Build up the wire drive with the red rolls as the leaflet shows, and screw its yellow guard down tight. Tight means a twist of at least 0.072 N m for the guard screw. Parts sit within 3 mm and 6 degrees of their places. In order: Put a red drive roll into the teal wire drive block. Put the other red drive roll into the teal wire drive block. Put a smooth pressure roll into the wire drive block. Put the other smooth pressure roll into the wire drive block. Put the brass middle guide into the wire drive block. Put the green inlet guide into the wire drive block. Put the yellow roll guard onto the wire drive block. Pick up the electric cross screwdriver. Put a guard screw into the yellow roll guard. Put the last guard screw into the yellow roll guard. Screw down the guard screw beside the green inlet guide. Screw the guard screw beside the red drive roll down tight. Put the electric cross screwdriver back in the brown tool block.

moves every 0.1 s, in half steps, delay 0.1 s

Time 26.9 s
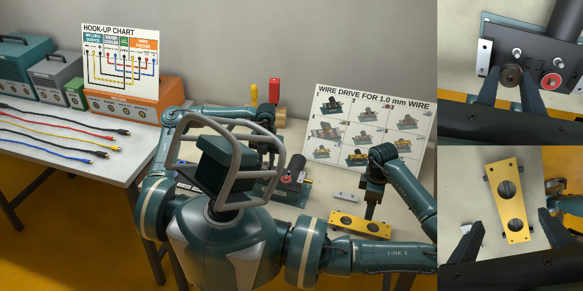C540 R600734444501600498459499409077e621697374 L530731497498600499591501460029e456682504

L584514490
L566518492
L545518492
L523512495
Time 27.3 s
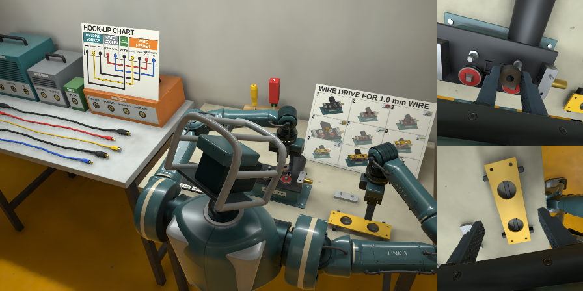C540 R600734444501600498459499409077e621697374 L545734494498600499591501460029e470684500

hold
hold
hold
L501500504
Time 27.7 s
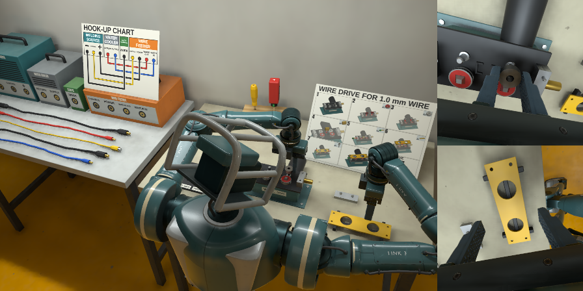C540 R600734444501600498459499409077e621697374 L546735494499600499591501460029e470684500

L501502506
hold
L500504502
L500506502
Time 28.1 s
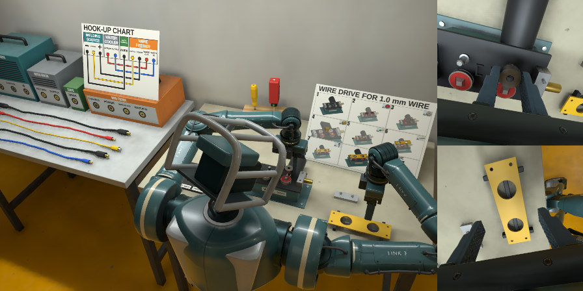C540 R600734444501600498459499409077e621697374 L546735495499600499591501460029e471684500

L502508502
L502510500
L500516500
L500524500
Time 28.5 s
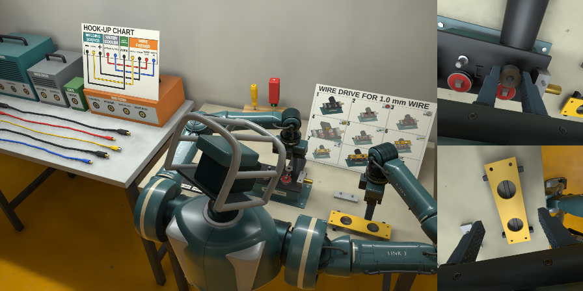C540 R600734444501600498459499409077e621697374 L546736495499600500591501460029e471685500

L500530502
L500532500
L500530498
hold
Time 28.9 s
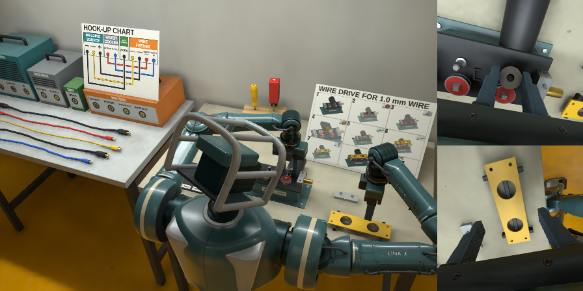C540 R600734444501600498459499409077e621697374 L546738495499600500591501460029e471686501

hold
L500516500
L500510500
L500504500
L498498500
